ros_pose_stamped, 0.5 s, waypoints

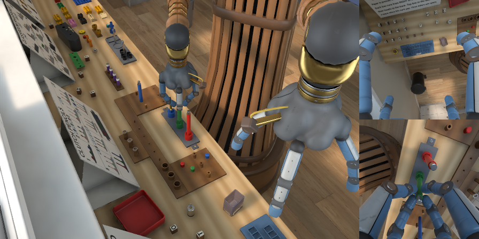R 468 -84 136, 0 0 -100, 49 -87 0, 18, tips 0 -19 178, 19 0 178, 0 19 179, -19 0 179. L 849 359 480, 0 0 -100, 0 -100 0, 195, tips 0 110 179, 110 0 179, 0 -110 179, -110 0 179. Camera 1302 361 1020, -61 -33 -72, -45 89 -2
right_pose: {position: {x: 0.4676, y: -0.0839, z: 0.1356}, orientation: {x: -0.968, y: -0.252, z: 0.001, w: 0.000}}
right_gripper: {position: 0.0184}
right_thumb: {thumb_x: 0.0000, thumb_y: -0.0189, thumb_z: 0.1782}
right_index: {index_x: 0.0193, index_y: -0.0003, index_z: 0.1785}
right_middle: {middle_x: 0.0002, middle_y: 0.0191, middle_z: 0.1786}
right_ring: {ring_x: -0.0192, ring_y: 0.0001, ring_z: 0.1788}
left_pose: {position: {x: 0.8486, y: 0.3591, z: 0.4804}, orientation: {x: -1.000, y: 0.000, z: 0.001, w: 0.000}}
left_gripper: {position: 0.1954}
left_thumb: {thumb_x: 0.0000, thumb_y: 0.1098, thumb_z: 0.1788}
left_index: {index_x: 0.1098, index_y: 0.0000, index_z: 0.1788}
left_middle: {middle_x: 0.0000, middle_y: -0.1098, middle_z: 0.1788}
left_ring: {ring_x: -0.1098, ring_y: 0.0000, ring_z: 0.1788}

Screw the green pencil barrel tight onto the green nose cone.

right_pose: {position: {x: 0.4690, y: -0.0847, z: 0.1355}, orientation: {x: -0.744, y: -0.669, z: 0.002, w: 0.000}}
right_gripper: {position: 0.0199}
right_thumb: {thumb_x: 0.0000, thumb_y: -0.0200, thumb_z: 0.1792}
right_index: {index_x: 0.0200, index_y: -0.0003, index_z: 0.1786}
right_middle: {middle_x: 0.0002, middle_y: 0.0193, middle_z: 0.1786}
right_ring: {ring_x: -0.0194, ring_y: 0.0001, ring_z: 0.1788}
left_pose: {position: {x: 0.8485, y: 0.3591, z: 0.4804}, orientation: {x: -1.000, y: 0.000, z: 0.001, w: 0.001}}
